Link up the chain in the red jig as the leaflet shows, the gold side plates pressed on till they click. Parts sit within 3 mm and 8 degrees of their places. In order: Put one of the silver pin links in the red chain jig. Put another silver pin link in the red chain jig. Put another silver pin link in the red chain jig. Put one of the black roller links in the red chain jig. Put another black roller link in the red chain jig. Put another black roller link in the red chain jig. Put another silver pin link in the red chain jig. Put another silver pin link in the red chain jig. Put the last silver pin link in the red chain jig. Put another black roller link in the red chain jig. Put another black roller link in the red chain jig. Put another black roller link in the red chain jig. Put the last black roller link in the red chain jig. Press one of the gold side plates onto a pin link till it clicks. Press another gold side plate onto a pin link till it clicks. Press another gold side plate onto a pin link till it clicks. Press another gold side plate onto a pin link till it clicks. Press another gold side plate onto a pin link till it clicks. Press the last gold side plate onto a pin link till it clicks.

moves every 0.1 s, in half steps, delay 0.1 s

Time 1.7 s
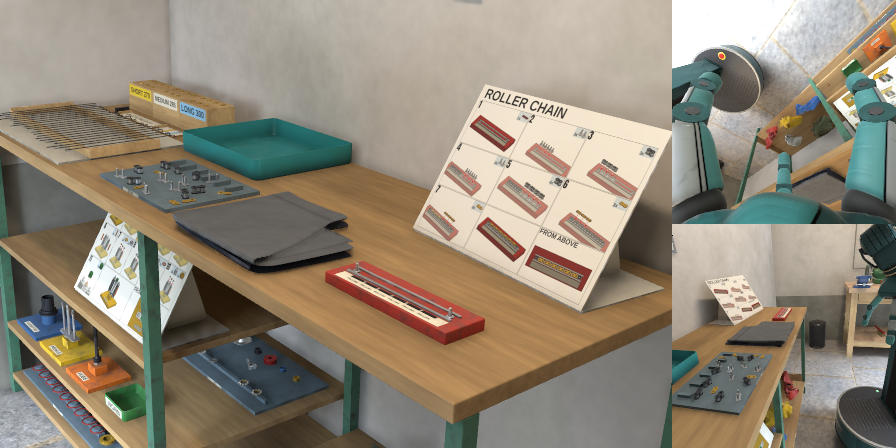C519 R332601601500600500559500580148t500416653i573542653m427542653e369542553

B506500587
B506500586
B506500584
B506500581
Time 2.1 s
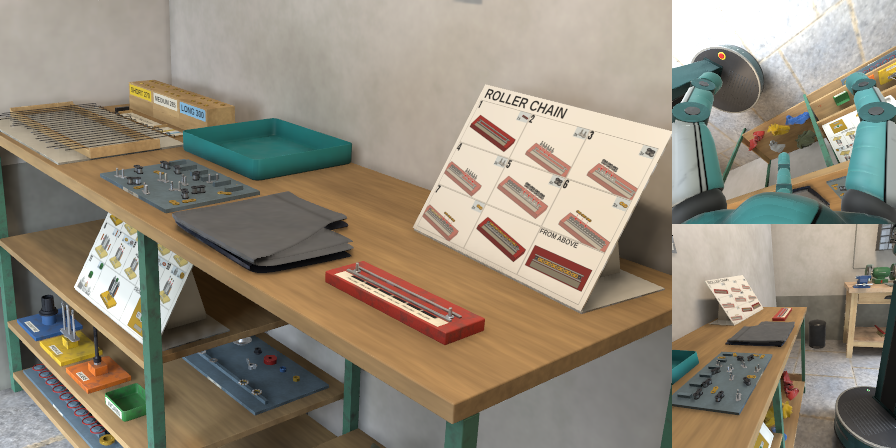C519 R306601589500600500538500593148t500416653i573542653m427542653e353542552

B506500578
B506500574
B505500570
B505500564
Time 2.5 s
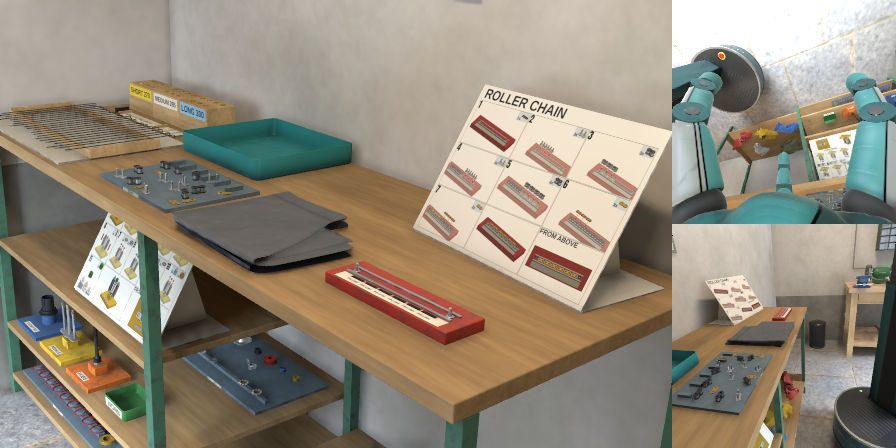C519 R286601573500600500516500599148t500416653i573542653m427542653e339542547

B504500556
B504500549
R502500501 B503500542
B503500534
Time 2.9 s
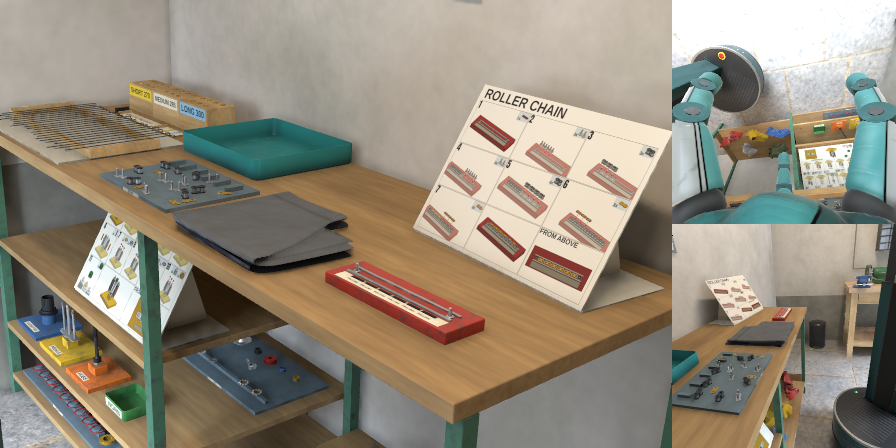C519 R273601559500600500500500600148t500416653i573542653m427542653e330542541

B502500525
R502500501 B501500516
R501500503 B501500508
R502498501 B504500497
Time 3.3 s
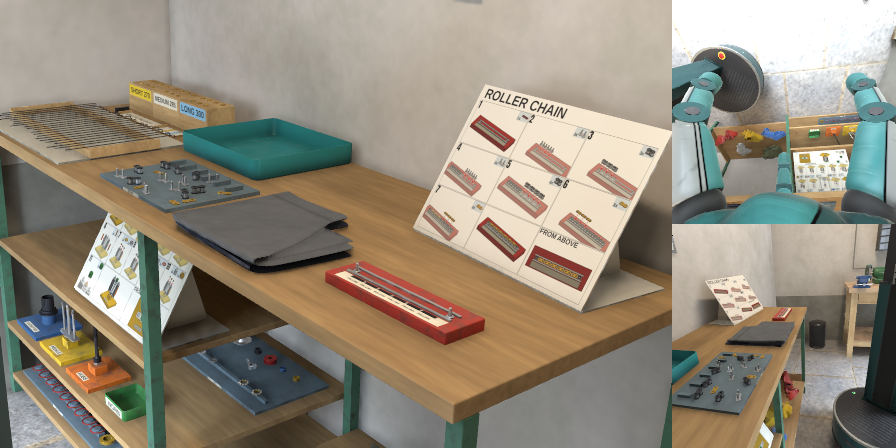C519 R269602552500600500494500600148t500416653i573542653m427542653e326542538

R502498501 B512500484
B522499469
R502502508 B533499456
B542498446
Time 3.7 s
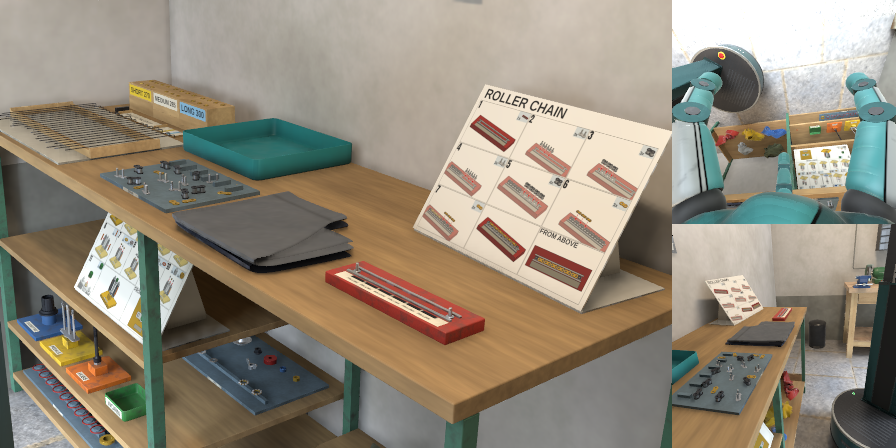C519 R273601564500600501500499600148t500416653i573542653m427542653e328542545

R503502511 B549497437
B553497429
B556496426
R503498499 B557496424
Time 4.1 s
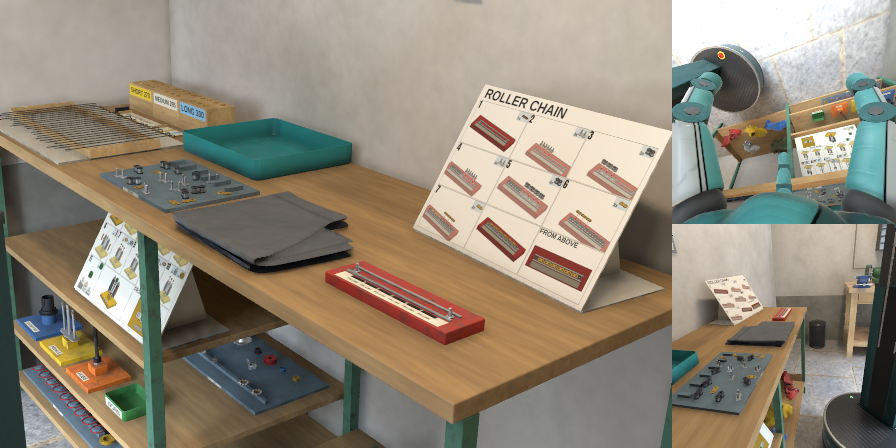C519 R290602605500600500519500598148t500416653i573542653m427542653e339542573

B555496426
B551497433
B545497440
R499498496 B537498450
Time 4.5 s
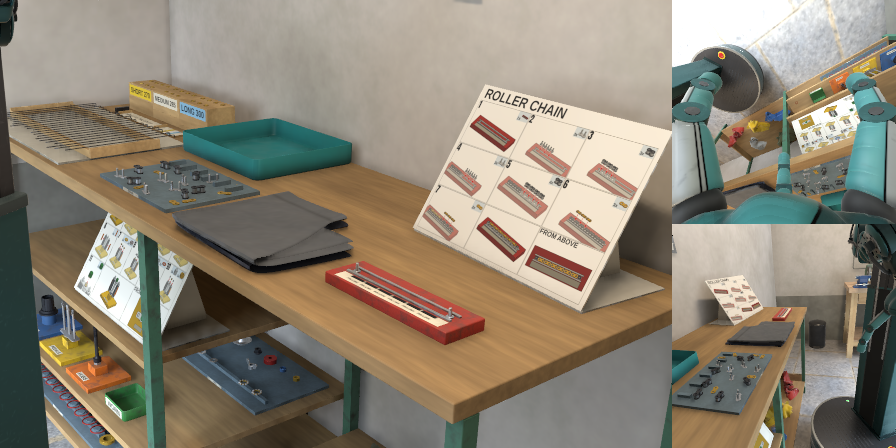C519 R317602644500600500539500592148t500416653i573542653m427542653e359542602

B528499463
R496498492 B517499478
R494498492
hold
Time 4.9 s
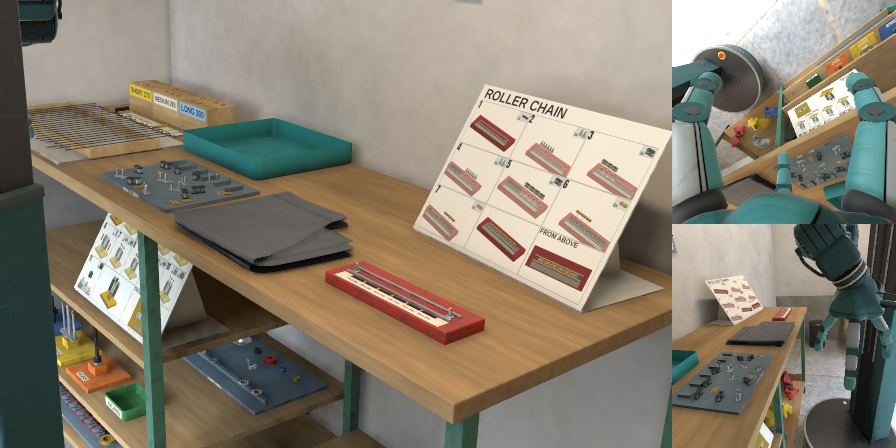C519 R332602659499600500547501588148t500416653i573542653m427542653e372542616

hold
hold
hold
hold
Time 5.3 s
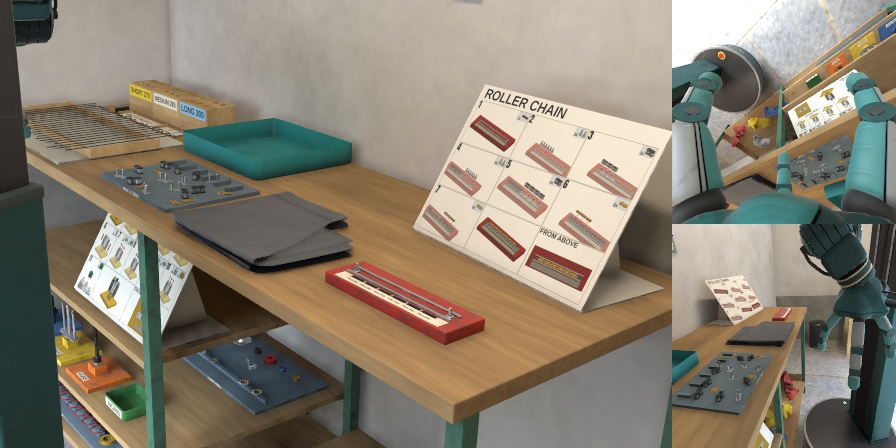C519 R331601658500600500547500588148t500416653i573542653m427542653e371542616

hold
hold
hold
hold
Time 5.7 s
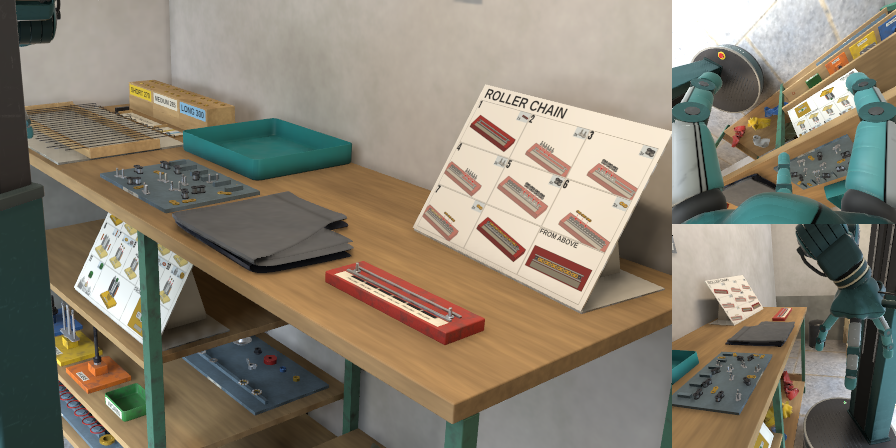C519 R331601658500600500548500588148t500416653i573542653m427542653e372542616

hold
R500502502
hold
hold
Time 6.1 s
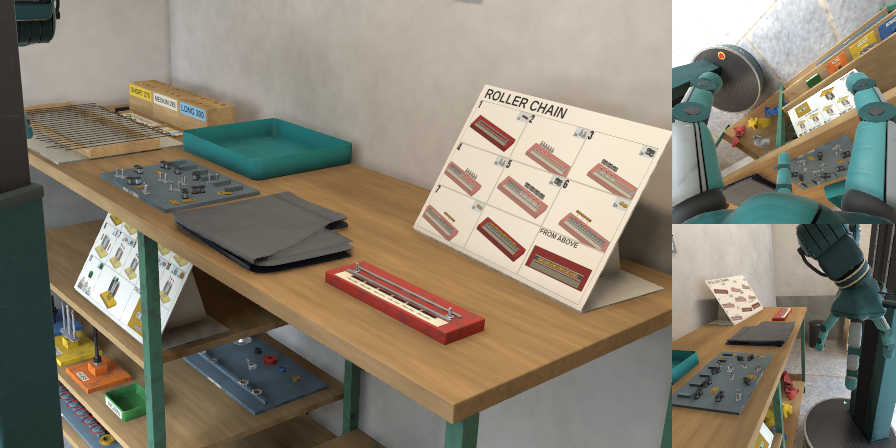C519 R331602658500600500548500588148t500416653i573542653m427542653e372542616

hold
E497500
E480501
E451503
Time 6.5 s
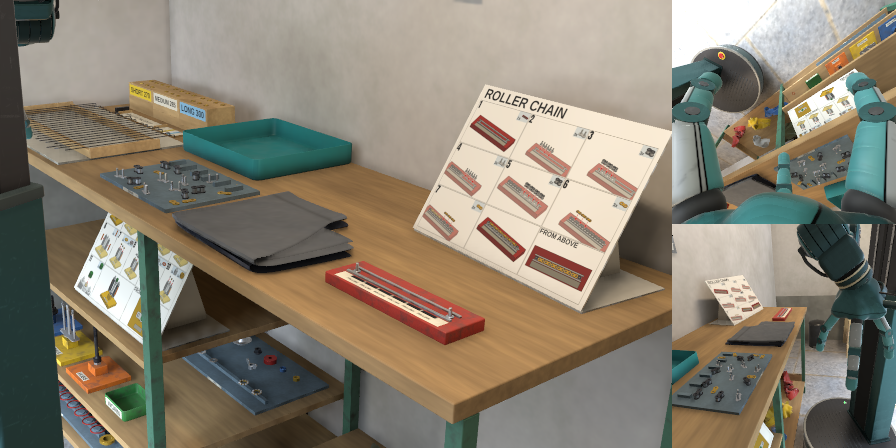C519 R331602658500600500548500588148t500416653i573542653m427542653e371542616

E416504
E387506
E371506
E373506
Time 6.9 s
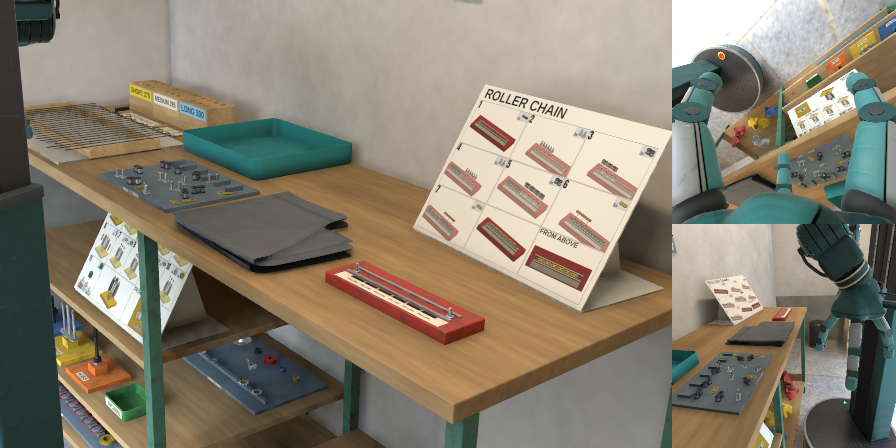C519 R331602658500600500548500588148t500416653i573542653m427542653e371542616

E390505
E423504
hold
hold
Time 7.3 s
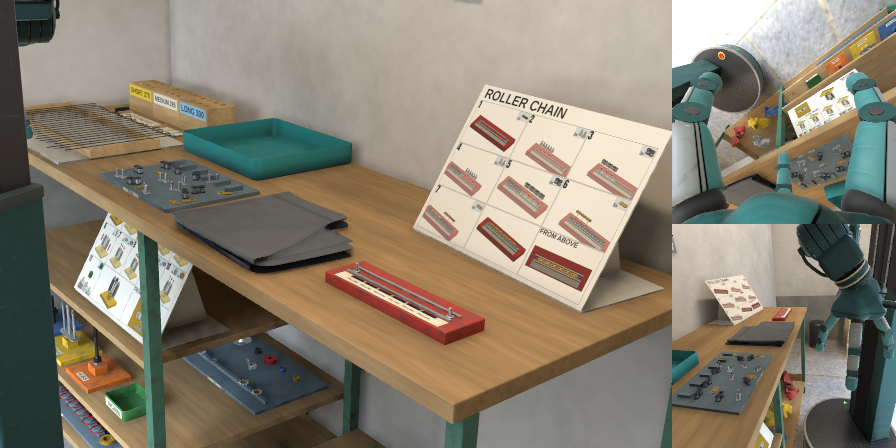C519 R331602658500600500548500588148t500416653i573542653m427542653e371542616

hold
hold
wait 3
R503500503500502500500
R513500515503512497500
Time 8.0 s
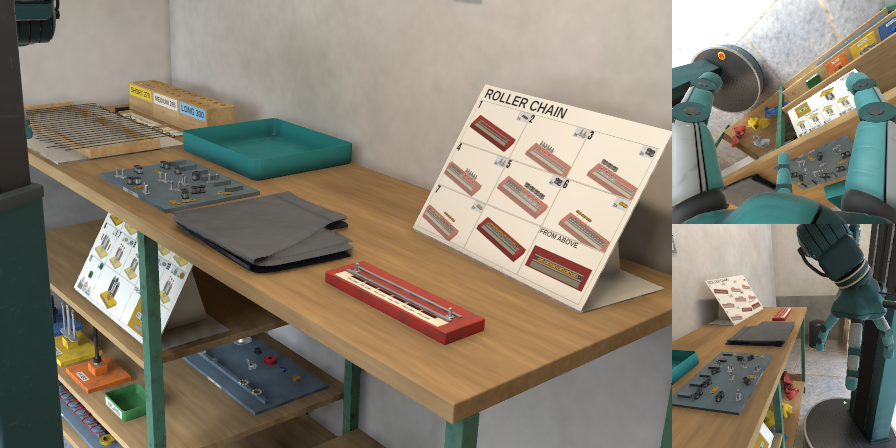C519 R331602658500600500548500588148t500416653i573542653m427542653e371542616

R532500536504528493500
R555500561505548489500
R581500583505568486500
R608498595507586484500
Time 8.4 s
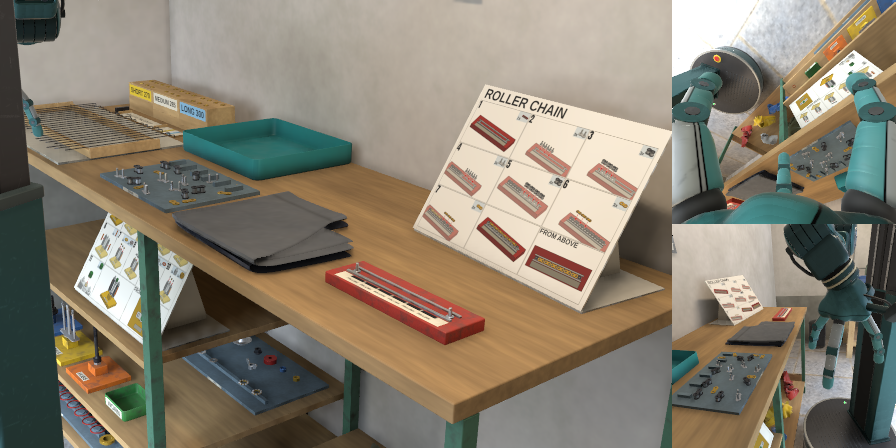C519 R337602665505600502563495577148t500416653i573542653m427542653e374541618

R631496600510600484500
R651494602508612486500
R665490596507620490500
R676486588510624496500
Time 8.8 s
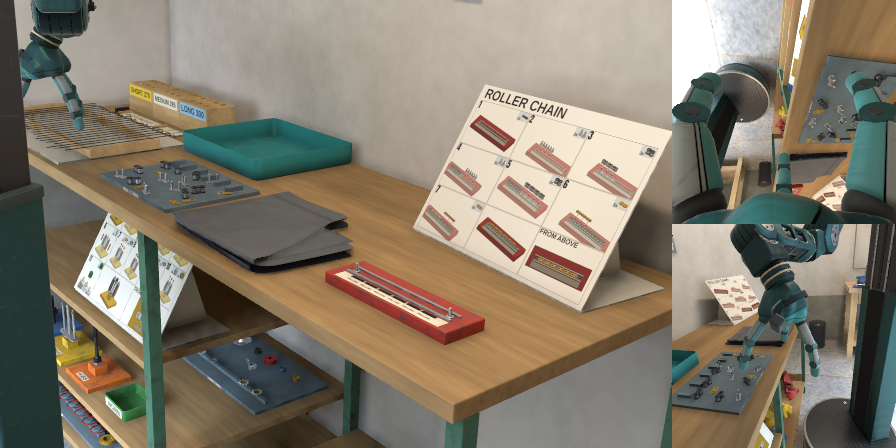C519 R364601686517599499597484518148t500416653i573542653m427542653e386538626

R679484576511622500500
R676484565513616504500
R667482554516606507500
R651482542517592508500
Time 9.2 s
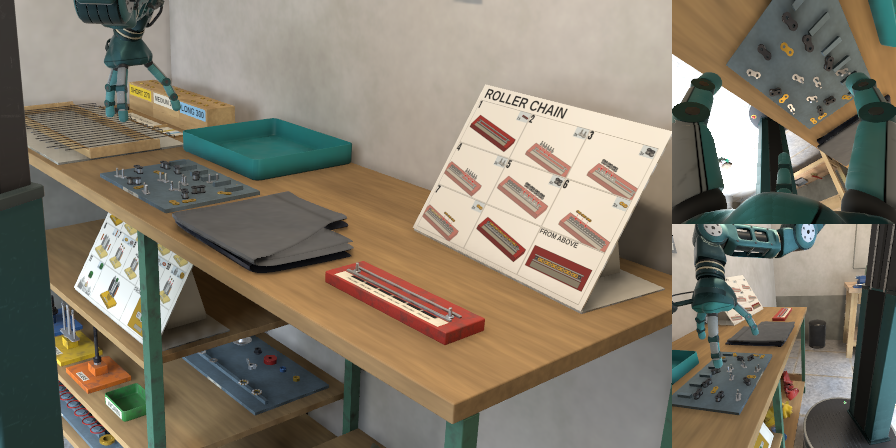C519 R400598702512599490575485436148t500416653i573542653m427542653e403534631

R630482532517576508500
R602484523514558508500
R570488514511538505500
R537494508507520501500
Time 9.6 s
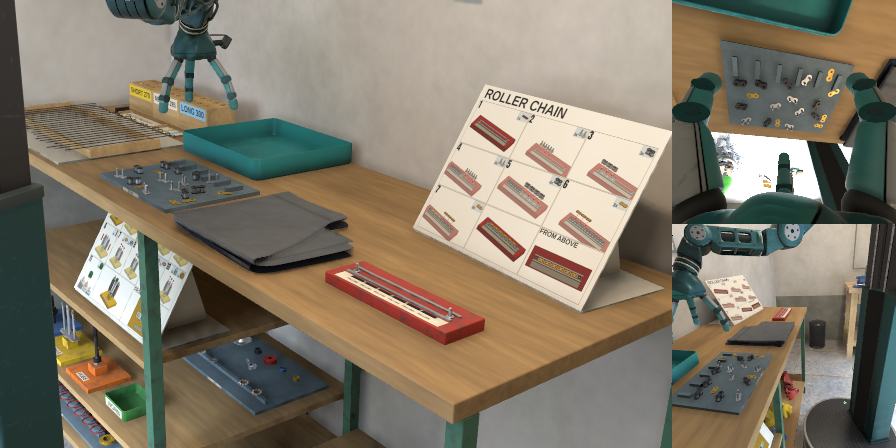C519 R427595710501600497529497404148t500416653i573542653m427542653e416532630

hold
hold
hold
hold
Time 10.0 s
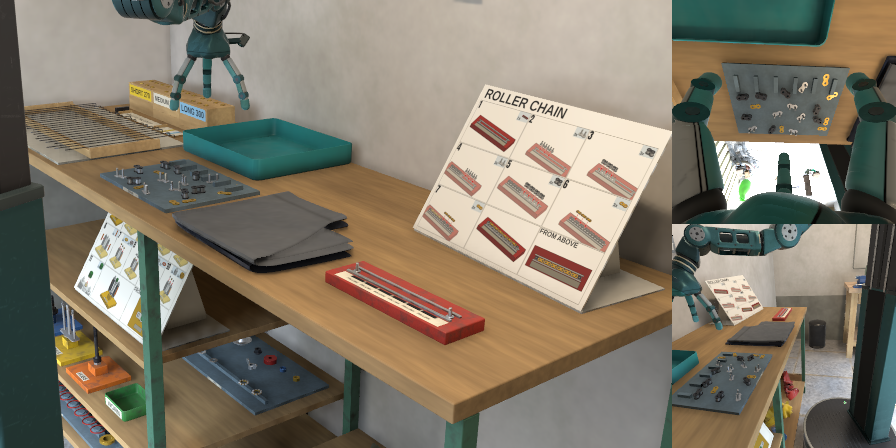C519 R432594711500600500520500402148t500416653i573542653m427542653e418532630

hold
hold
hold
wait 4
R494514489500506500500t500505500i495497500m505497500
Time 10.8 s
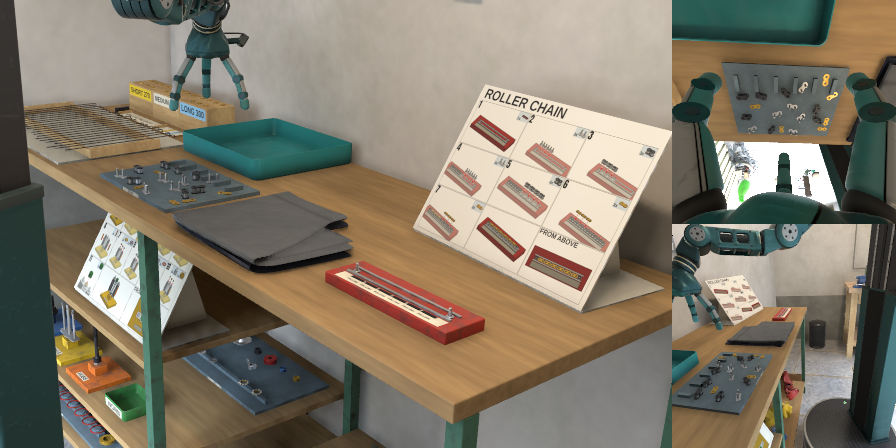C519 R432594711500600500520500402148t500416653i573542653m427542653e417532630

R487532476499512501500t500511500i491495500m509495500
R478556462499516501500t500512500i490494500m510494500
R475570457500518500500t500510500i491495500m509495500
R471582453499518499500t500506500i491495500m509495500
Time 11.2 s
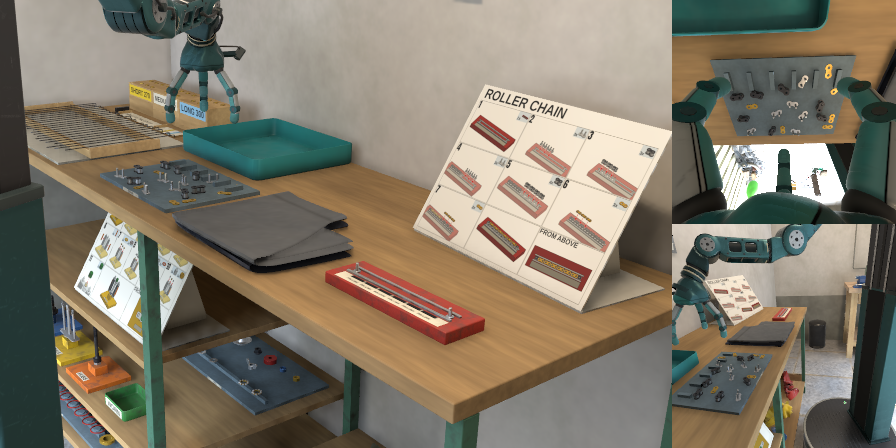C519 R429602705499600500512500401130t500427653i563537653m437536653e415538625

R472584454500516500500t500505500i491495500m509495500
R475580460500516500500t500505500i491495500m509495500
R479572467501514499500t500506500i491495500m509495500
R485550478501508499500t500507500i490494500m510494500
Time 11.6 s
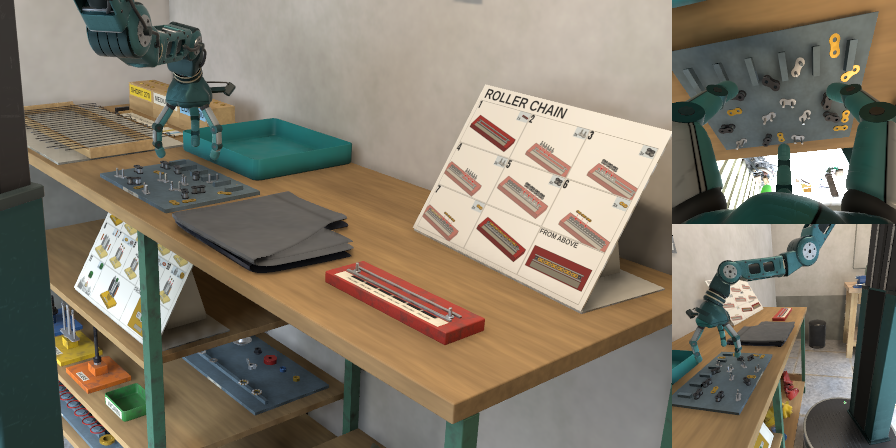C519 R423619696500600499499499400109t500434653i553531653m447531653e410546616

R493530485500504500500t500508500i490494500m510494500
R497512494t500508500i490494500m510494500
R499504499500502500500t500508500i490494500m510494500
R500500500t500508500i490494500m510494500
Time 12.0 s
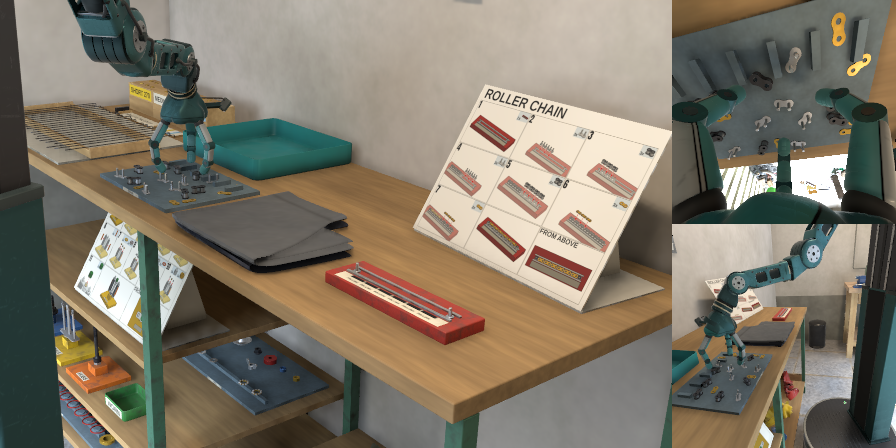C519 R422625694500600500496500400086t500443653i542524653m458524653e409549614

Rt500508500i489494500m511494500
Rt500511500i489494500m511494500
Rt500512500i489494500m511494500
Rt500512500i489494500m511493500
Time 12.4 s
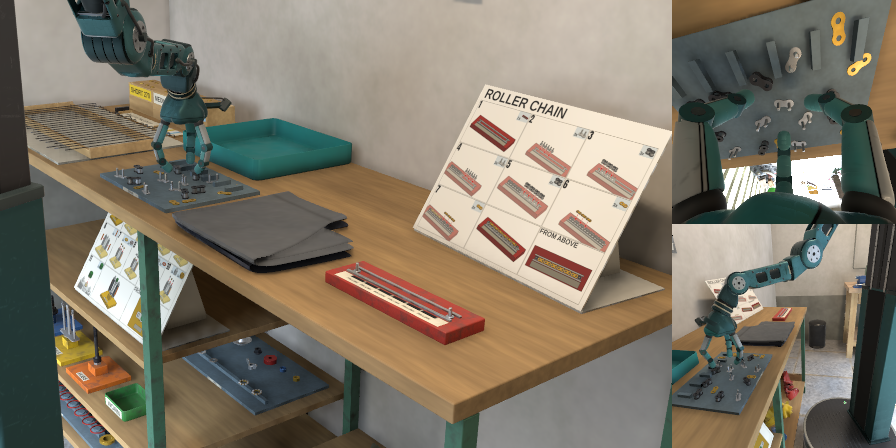C519 R422625694500600500496500400059t500455653i530517653m471517653e409549614

Rt500513500i489493500m511493500
Rt500513499i489494499m511494499
Rt500513499i494497499m506497499
Rt500513500i496497500m504497500
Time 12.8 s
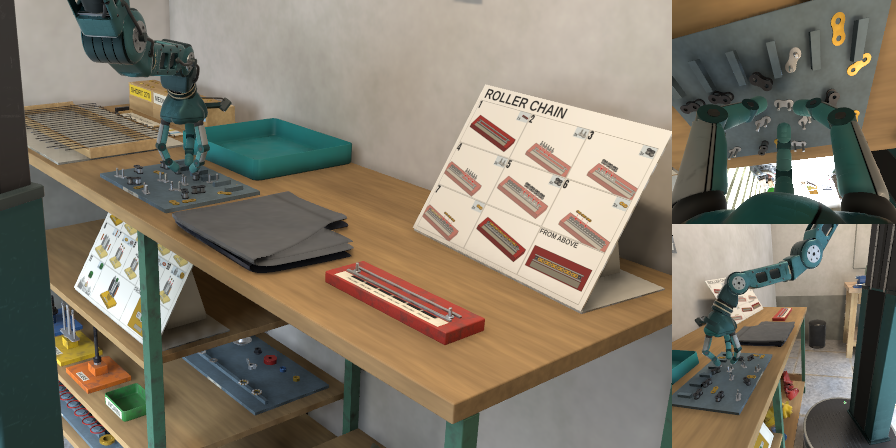C519 R422625694500600500496500400030t500470653i517510653m483510653e409549614

Rt500511500i498499500m502499500
Rt500505498i490494496m510494496
Rt500511494i481489489m518489489
R500512500t500501500i499500500m501500500
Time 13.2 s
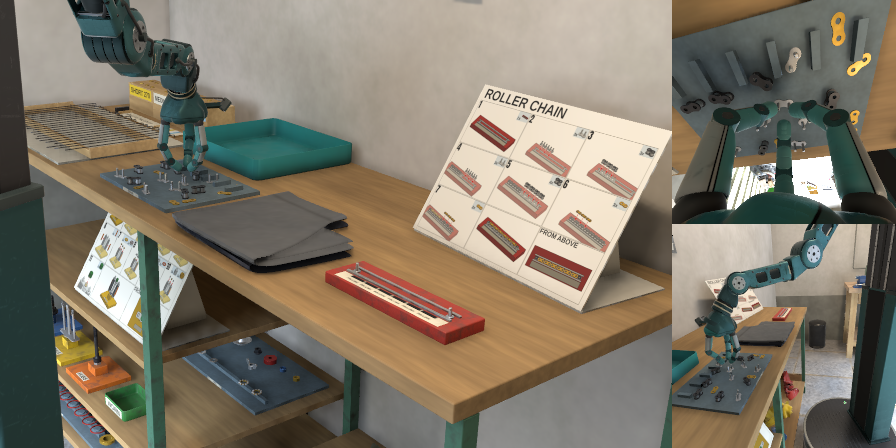C519 R422625694500600500496500400013t500482651i511506651m489506651e409549614

R500526500500502500500t500504500i499499500m501499500
R500530500t500503500i497498498m503498498
R501524501500502500500t500498502i506503503m494503503
R500516500t500497502i505503502m495503502
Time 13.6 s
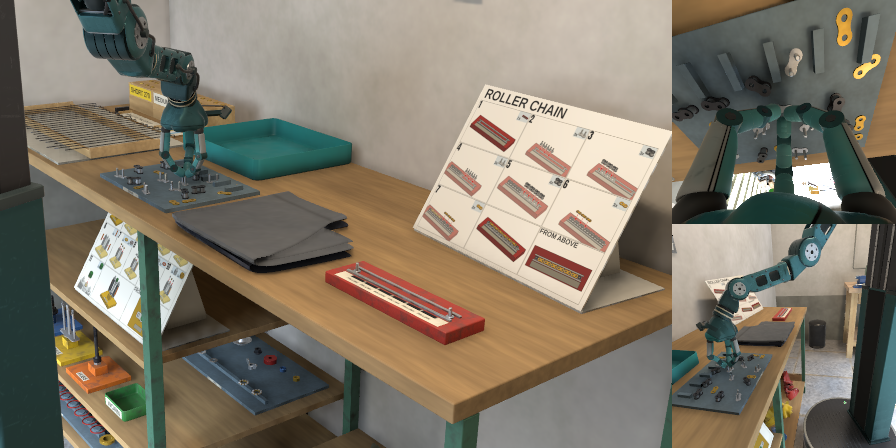C519 R422629694500600500495500400003t500488650i507504649m493504649e409547616

R500508500i506504503
R500504500i504502502m495503502
Ri502501501m497501501
Rt500502501i499500501m500500501
Rt500505500i496497500m504498500
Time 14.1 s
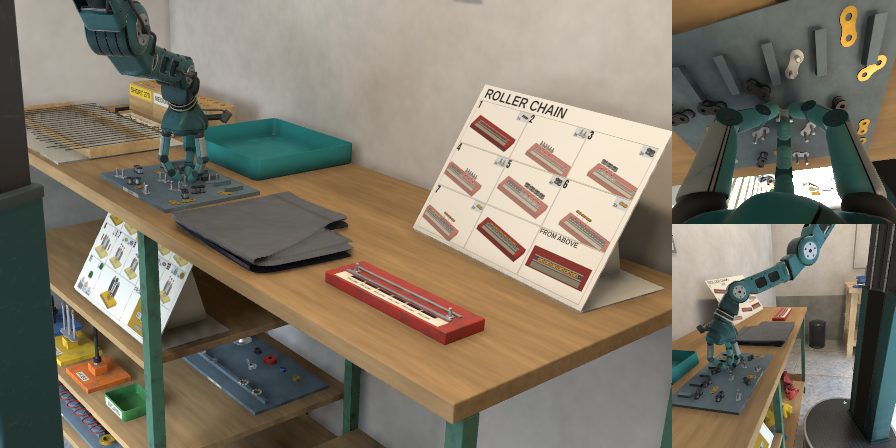C519 R422631694500600500494500400016t500484652i514508653m486508652e409546617

Rt500505500
Rt500506500i495497500m505497500
Rt500505500i495497500m504497500
Rt500503500i495497500m504497500
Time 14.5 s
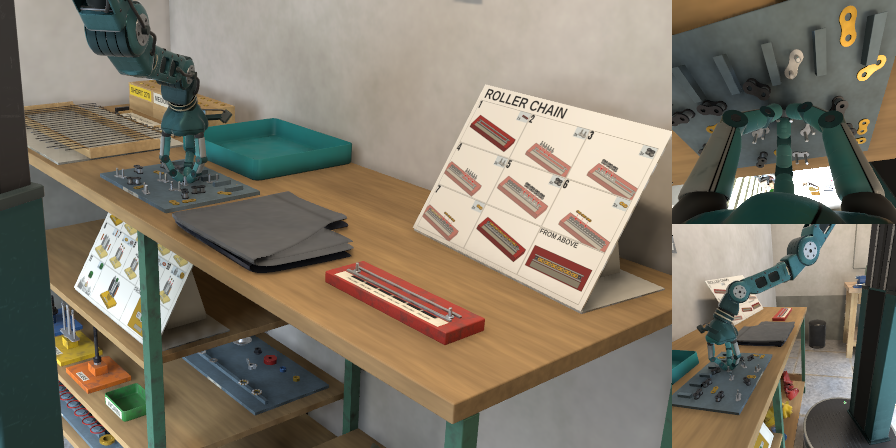C519 R422631694500600500494500400007t500489653i510506653m489506653e409546617

Rt500502499i498499499m502499499
Rm502499498
hold
hold
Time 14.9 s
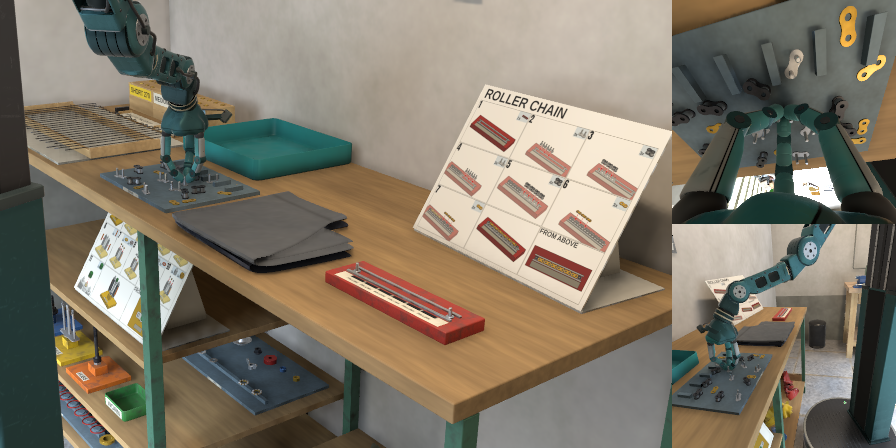C519 R422631694500600500494500400003t500491653i507504653m490506653e409546617

hold
R500490500t500502499i498499499m503498499
R500480500t500503498i497498498m504498498
R501470499m505497498
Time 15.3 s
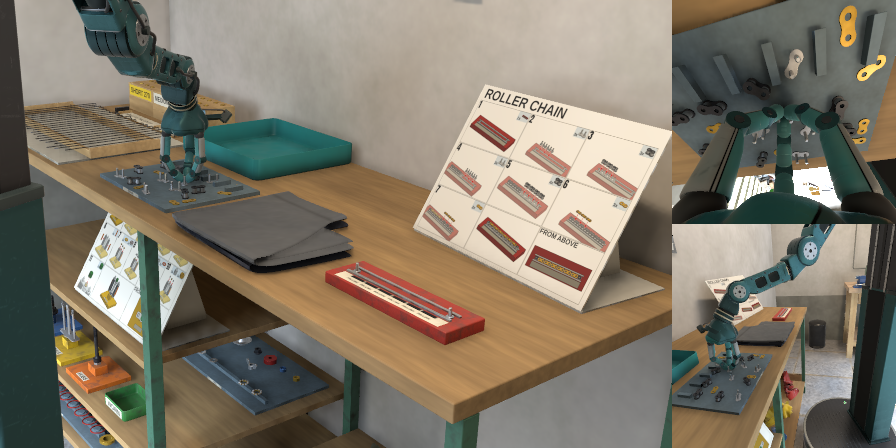C519 R422630694500600500494500400003t500491653i507504653m490506653e409547617

R504464493
R519472474500498500500t500503499
R536482454500496500500
R552490431500494500500
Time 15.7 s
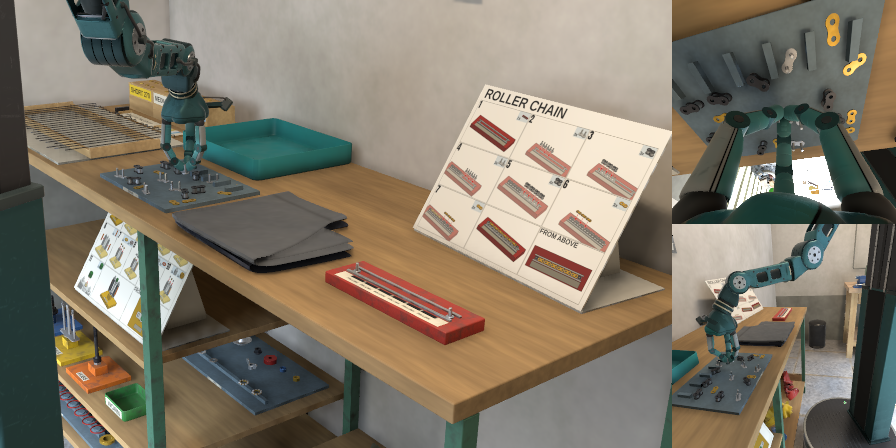C519 R423624692500600500495500400002t500491652i507504652m491505653e409550611

R563488416500494500500
R569490408500494500500
R569490408499494501500
R567490409497494500500
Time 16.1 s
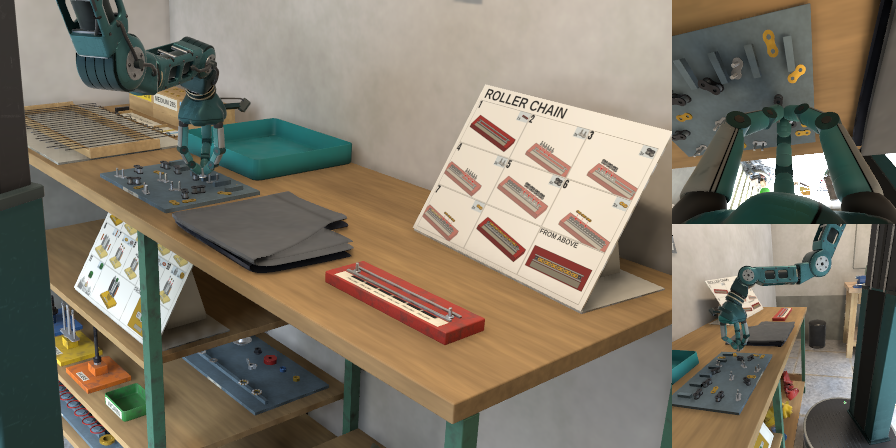C519 R436621675500600501499501400002t500491653i507504652m491505653e411557596

R569490411499494499500
R569492411499494499500
R569494411499494501500
R569494411499494501500
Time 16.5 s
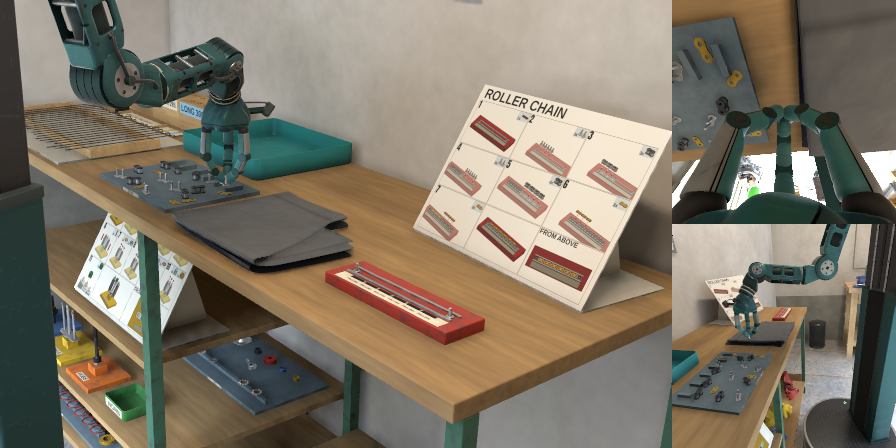C519 R450619656500600500504500400002t500491653i507504652m491505653e413561584

R567496409
R559496421499496499500
R548498435499496499500
R533500457
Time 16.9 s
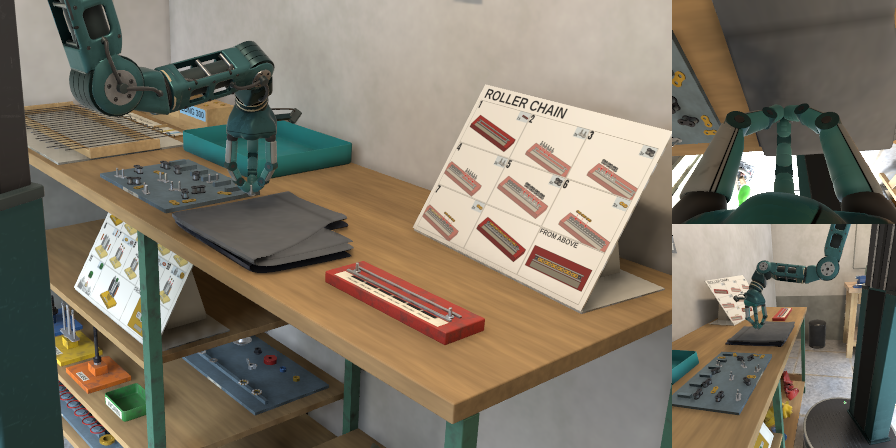C519 R464618638500600501507501400002t500491653i507504652m491505653e414562578

R519500474497498500500
R510500490
hold
R500500500
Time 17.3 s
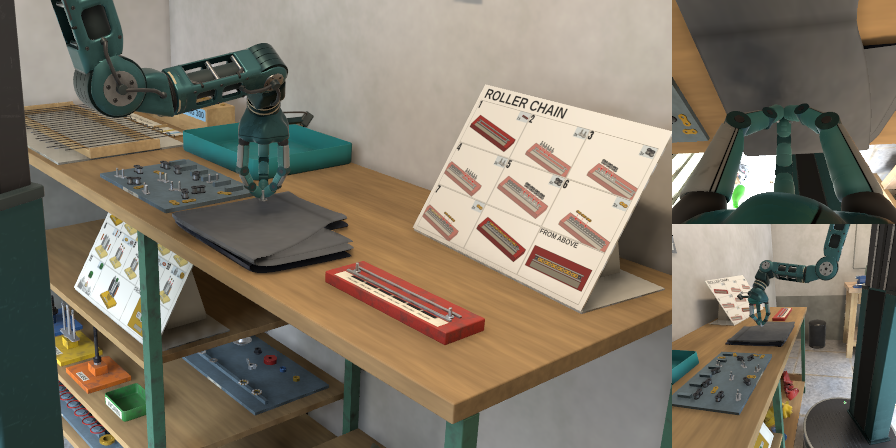C519 R469618632500600500509500400002t500491653i507504652m491505653e416562577

hold
hold
Re500508500
R500498500e500514500
Re500522500
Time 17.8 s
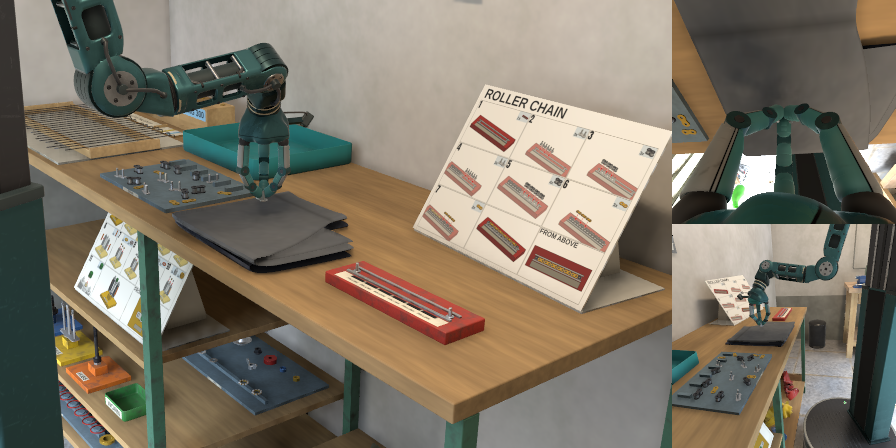C519 R469618631500600500509500400002t500491653i507504652m491505653e416562577

Re501526501
Re503532503
Re506536503
Re506540503
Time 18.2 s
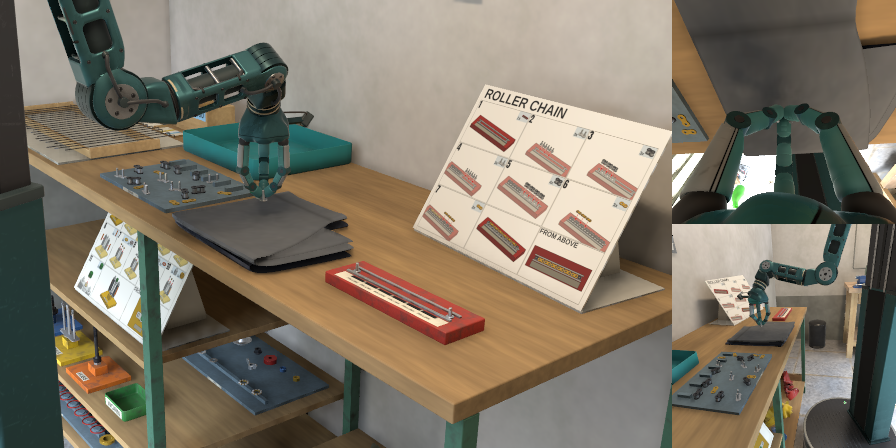C519 R469618631500600500509500400002t500491653i507504652m491505653e416568577

Re507540504
Re509538505
Re509534505
Re507530504
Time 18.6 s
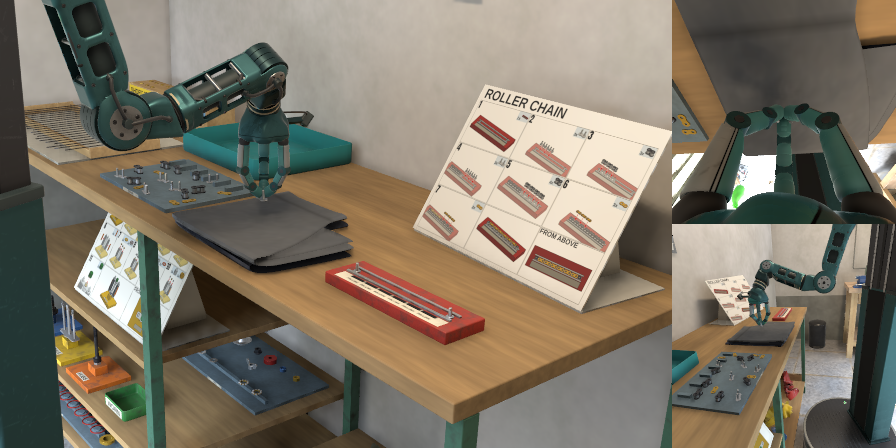C519 R469618631500600500509500400002t500491653i507504652m491505653e417576578

R500502500e507524504
Re506518503
hold
hold
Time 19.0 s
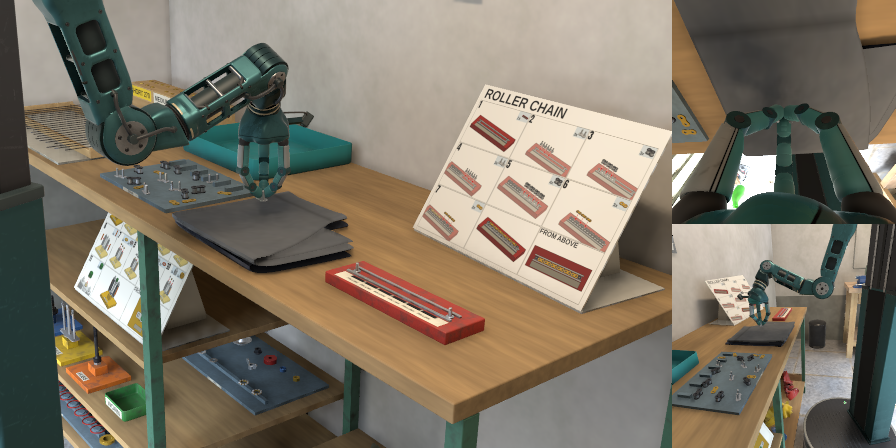C519 R469618631500600500509500400002t500491653i507504652m491505653e418581579

hold
hold
R518494478500498500500
R536488454500496500500
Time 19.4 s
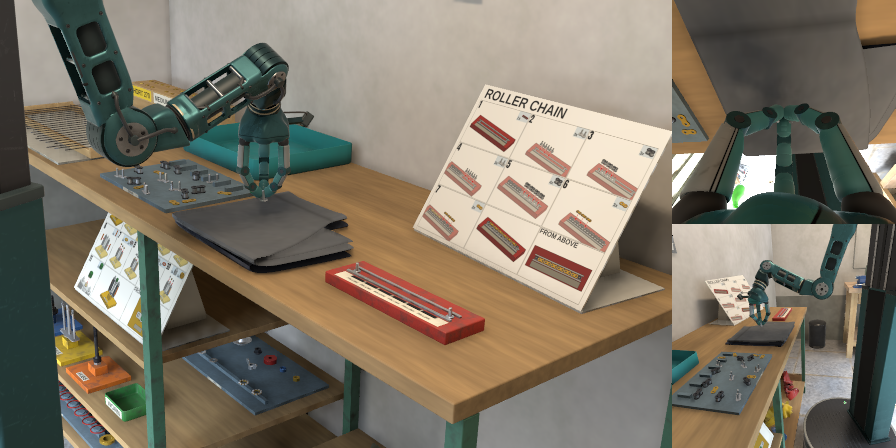C519 R469618631500600500509500400002t500491653i507504652m491505653e419581579

R553488429500494500500
R563494416500494500500
R569498408500494500500
R569502408500494500500
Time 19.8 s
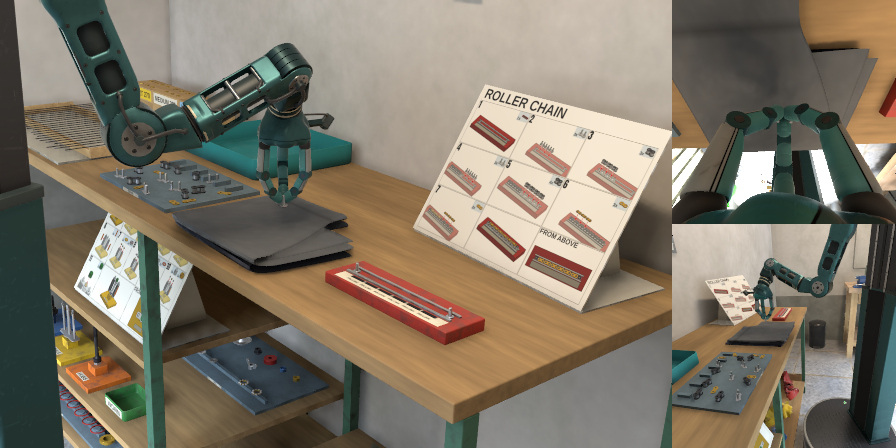C519 R480616616500600500513500401002t500491653i507504652m491505653e424580576

R567504409500494500500
R567504412499494501500
R569506411497494500500
R569508408499494499500
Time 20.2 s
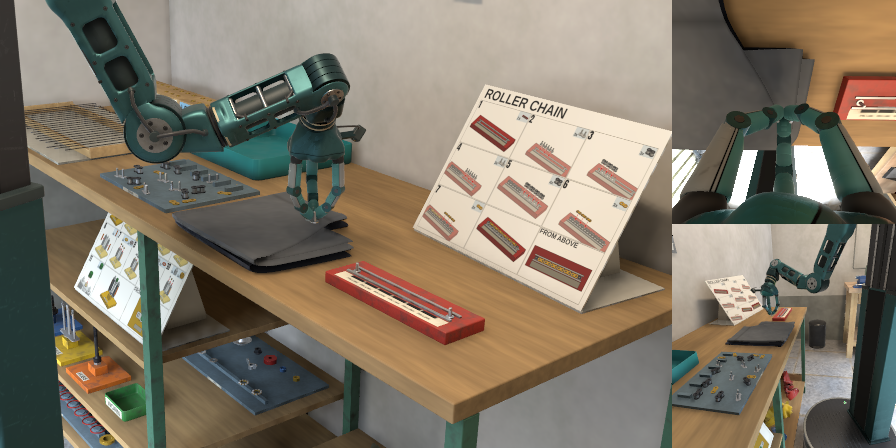C519 R495617597499600501517501402002t500491653i507504652m491505653e434577571

R569510408
R566510411499496499500
R559512421499494499500
R548514435
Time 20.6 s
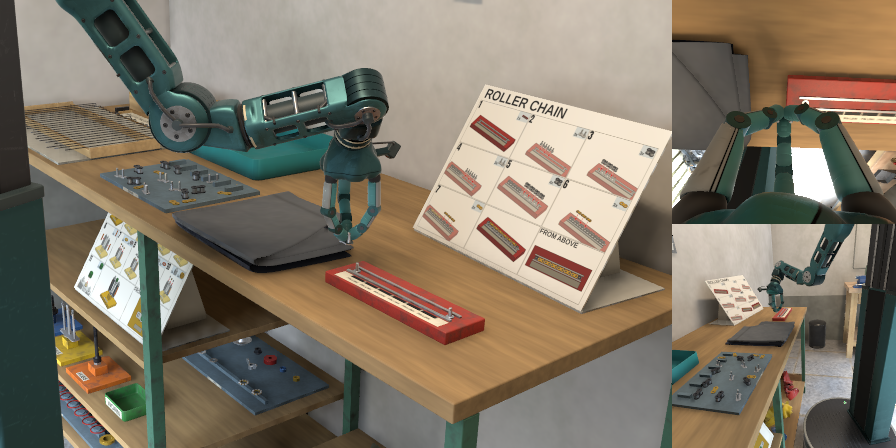C519 R509619578500600500521500402002t500491653i507504652m491505653e446571564

R533514457500496500500
R519510474
R508506488
hold
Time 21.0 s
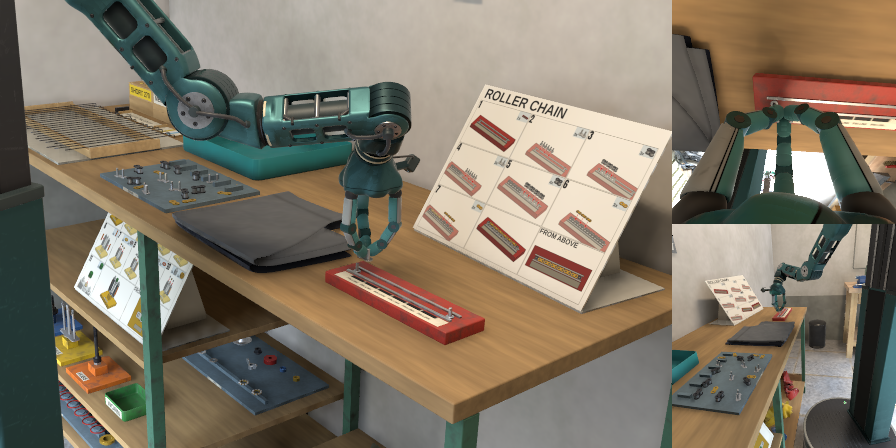C519 R515622570500600501523501403002t500491653i507504652m491505653e454565560

hold
hold
hold
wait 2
R501506496505502491500t500502499
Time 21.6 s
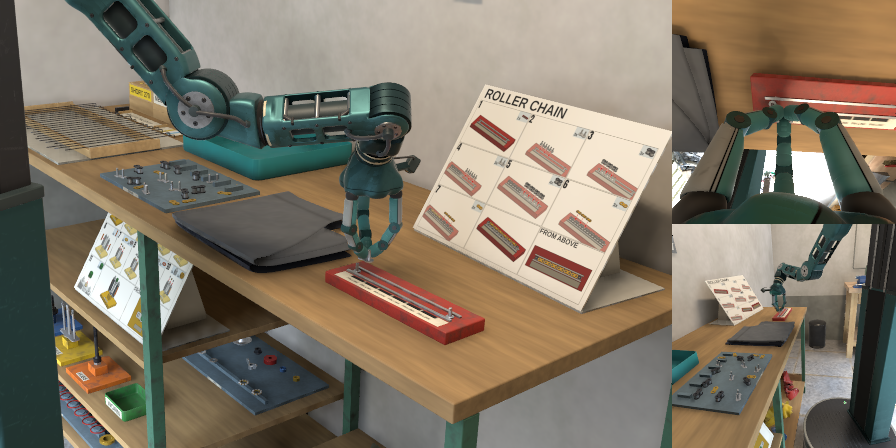C519 R515622570500600500523500403002t500491653i507504652m491505653e454565560

R500514492511504483500i498499499m504498498
R498520490515504478500t500501499m503499498
R496522493516502480500i499499499
R497520497511500488500
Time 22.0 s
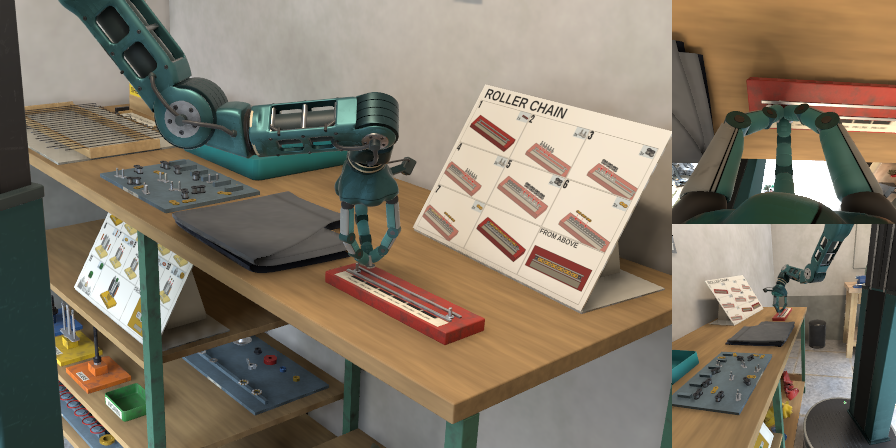C519 R516624569509599507522505402002t500491653i507504652m491505653e449569558

R499516499m503499499
R500508500
hold
R497500497
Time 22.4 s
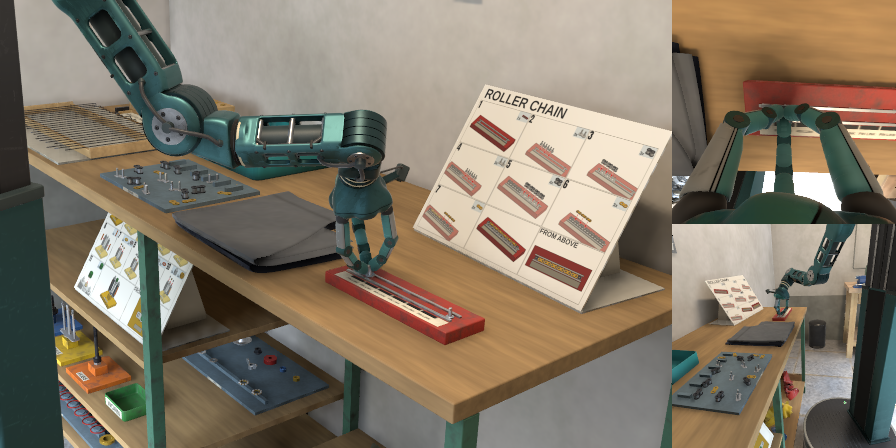C519 R515627568515598512522508403002t500491652i507504652m490505653e446570557

hold
R500500500493500507500t500501500
R504502504488500516500
R507502507484500520500
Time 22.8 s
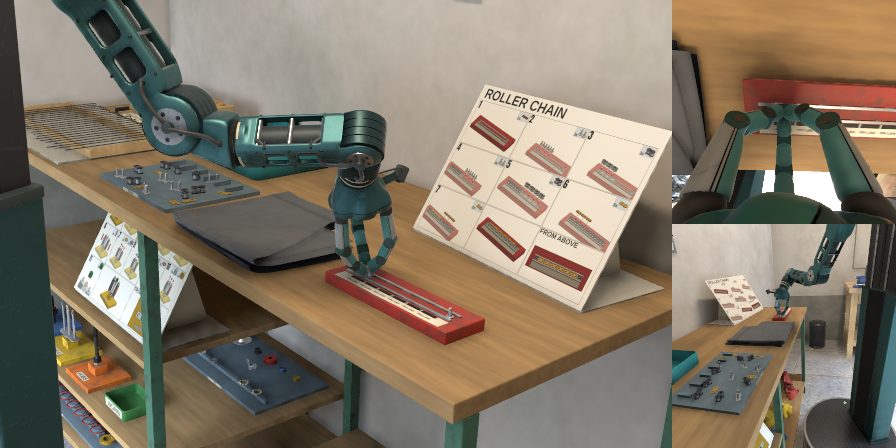C519 R515628568513599510522507403002t500491652i507504652m490505653e447570557

R507504507484500520500
R504502504489500512500
R500500500496500504500
hold
